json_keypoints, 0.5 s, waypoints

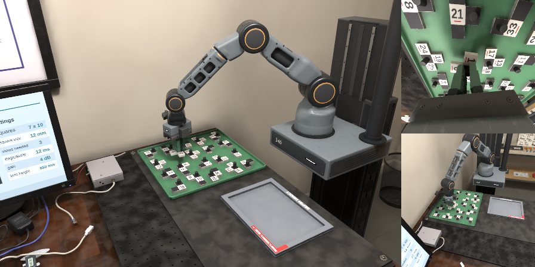R 535 -202 838, 1 0 -100, -97 -25 -1, 11. Base. Camera 936 817 1441, -39 -80 -45, -89 46 -4
{"arm": {"points": [533.5, -202.3, 958.4, 549.7, -198.5, 838.6, 520.1, -206.2, 838.3]}, "base": [0.0, 0.0, 0.000]}

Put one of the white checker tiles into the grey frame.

{"arm": {"points": [527.9, -144.2, 990.9, 536.7, -137.9, 870.9, 521.0, -150.9, 870.8]}}
